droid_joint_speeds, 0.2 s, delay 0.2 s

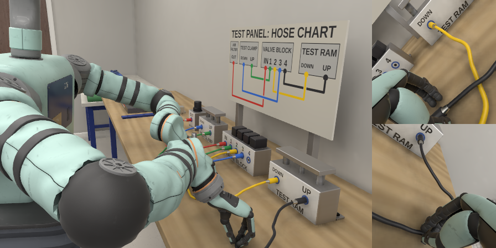R joints 65 62 -73 121 65 -101 131, 484 -211 13, 4 -1 -100, 94 -34 4, 0, tips 12 33 104, 21 43 105, 5 46 106. L joints 71 29 -73 111 80 -129 152, 448 25 14, 0 0 -100, -96 -28 0, 25, tips 13 -21 104, 20 -58 106, 5 -58 106. Torso joints 257. Base. Camera 334 -733 411, 9 96 -27, 100 -9 0

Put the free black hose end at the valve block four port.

[0.00, 0.00, 0.00, 0.00, 0.00, 0.00, 0.00, 1.00, 0.000, 0.000, 0.000, 0.000, 0.000, 0.000, 0.000, 0.000, 0.000, 0.00, 0.00, 0.00, 0.00, 0.00, 0.00, 0.00, 0.69, 0.000, 0.000, 0.000, 0.000, 0.000, 0.000, 0.000, 0.000, 0.000, 0.000, 0.000, 0.000, 0.00]
